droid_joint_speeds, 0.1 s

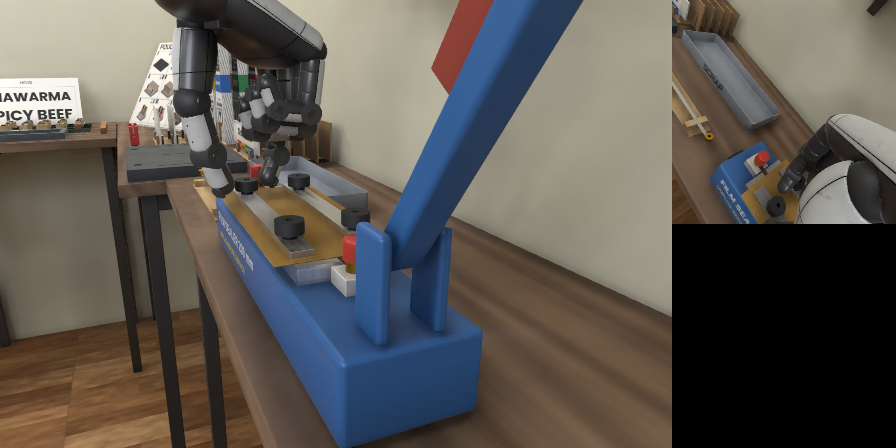R joints 16 -15 110 8 68 -67, 518 -26 102, -1 0 -100, 92 40 -1, 17, tips 21 40 176, 22 95 178, 9 61 105, -14 57 94, -30 55 84. Torso joints 203. Base. Camera 411 -507 205, 37 88 -31, 92 -39 0

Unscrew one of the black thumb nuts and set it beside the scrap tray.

[-0.35, -0.16, 0.13, -0.81, -0.38, 1.83, 0.88, 0.000, 0.000, 0.000, 0.000, 0.000, 0.000, 0.000, 0.000, 0.000, 0.000, 0.000, 0.000, 0.000, 0.000, 0.000, 0.000, 0.000, 0.000, 0.00]
